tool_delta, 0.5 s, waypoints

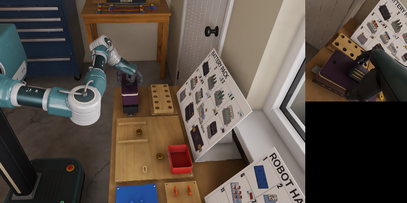R -94 645 877, 0 100 0, 100 0 10, 67, tips 15 6 124, 24 88 125, 7 89 125, -10 43 56, -22 41 51. Camera 758, 2 65 76, 100 -2 0

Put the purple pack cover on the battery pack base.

R500500505500500500485t501517499i499491500m500491499r500500500l500500500
